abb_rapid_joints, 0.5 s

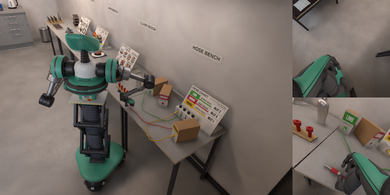R joints 7 78 -81 129 -16 -75 151, 201 -319 24, 17 12 -98, 58 -82 0, 13, tips 17 27 106, 18 67 108, 7 44 74, -10 40 66, -21 39 60. L joints -31 20 7 139 13 -96 122, 290 272 137, 41 -47 -78, 17 -80 57, 14, tips 17 -27 107, 17 -67 108, 7 -44 74, -10 -40 66, -22 -39 59. Torso joints 415. Base. Camera -1331 -459 1259, 81 -1 -59, 2 -100 6
T_ROB_R: MoveAbsJ [6.9,77.9,-80.9,128.7,-16.3,-74.9,151.2], vmax, fine, tool0;
T_ROB_R: g_MoveTo 13.4;
T_ROB_R: Set_thumb [17.2,26.9,106.3];
T_ROB_R: Set_index [17.5,66.9,108.1];
T_ROB_R: Set_middle [6.7,43.7,73.8];
T_ROB_R: Set_ring [-9.6,40.3,65.9];
T_ROB_R: Set_little [-20.9,38.7,59.8];
T_ROB_L: MoveAbsJ [-30.6,20.4,7.2,139.4,13.5,-95.7,122.1], vmax, fine, tool0;
T_ROB_L: g_MoveTo 13.7;
T_ROB_L: Set_thumb [16.9,-26.6,106.6];
T_ROB_L: Set_index [17.2,-67.1,107.6];
T_ROB_L: Set_middle [6.5,-43.6,74.3];
T_ROB_L: Set_ring [-9.9,-39.9,65.9];
T_ROB_L: Set_little [-21.5,-38.9,59.4];
Set_torso [415.3];
Set_base [0.0,0.0,0.0];

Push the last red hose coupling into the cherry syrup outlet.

T_ROB_R: MoveAbsJ [7.3,72.4,-80.0,122.9,-15.0,-74.9,150.9], vmax, fine, tool0;
T_ROB_R: g_MoveTo 13.2;
T_ROB_R: Set_thumb [16.7,27.0,106.5];
T_ROB_R: Set_index [17.5,67.0,108.1];
T_ROB_R: Set_middle [6.7,43.7,73.9];
T_ROB_R: Set_ring [-9.6,40.5,65.5];
T_ROB_R: Set_little [-20.6,38.6,59.8];
T_ROB_L: g_MoveTo 13.3;
T_ROB_L: Set_index [17.3,-66.6,107.5];
T_ROB_L: Set_middle [6.5,-43.7,73.7];
T_ROB_L: Set_ring [-10.0,-40.4,65.4];
T_ROB_L: Set_little [-20.7,-39.5,58.8];
Set_base [0.1,-0.1,0.0];
